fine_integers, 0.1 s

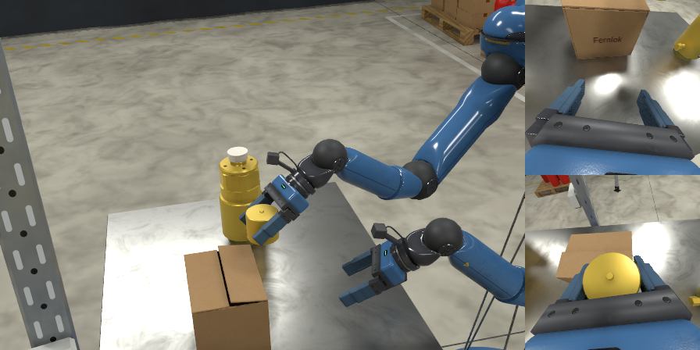R 791 47 210, 81 14 -57, 18 -98 0, 74. L 611 152 104, 76 -30 -57, -36 -93 0, 94. Camera 944 1151 916, -14 -88 -46, -98 19 -6
79098,4728,21016,-27070,-2479,-14101,7359,61125,15171,10413,26016,-4913,13542,9400

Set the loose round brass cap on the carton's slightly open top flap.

82694,7500,21468,-26983,-2709,-14051,6000,61072,15185,10449,26006,-4916,13548,9400
